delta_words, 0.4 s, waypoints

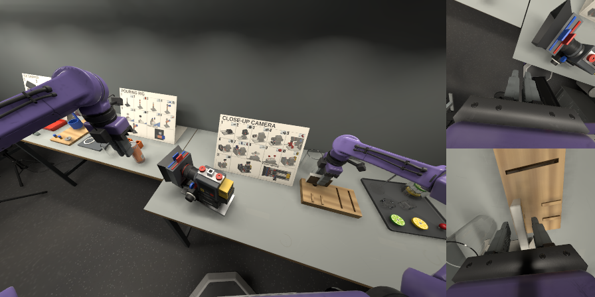R 452 587 390, 1 100 0, -30 0 -96, 45. L -318 351 335, 0 100 0, 99 0 -13, 12. Base. Camera 1537, 0 71 70, 100 0 0

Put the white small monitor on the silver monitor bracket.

R down 1 tipaway 0 L left 1 B500500500
